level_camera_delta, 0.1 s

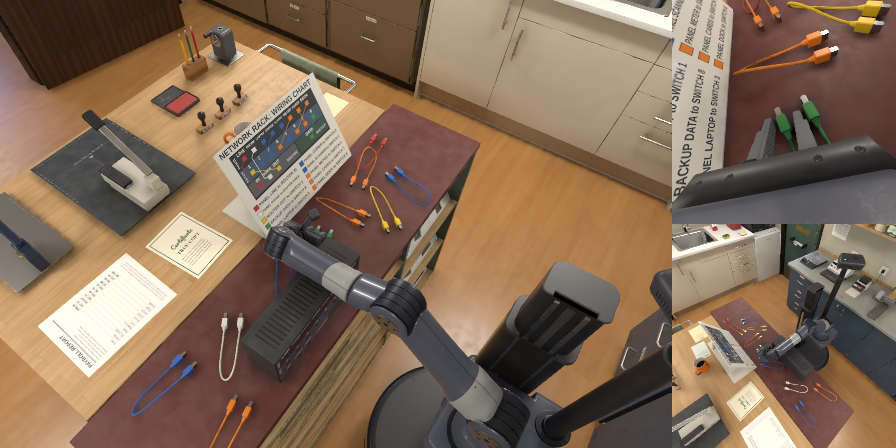R -53 1109 751, 36 70 61, 86 0 -51, 28. Base. Camera 2005, 0 82 58, 100 0 0

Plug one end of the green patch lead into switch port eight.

R500501500500500500472
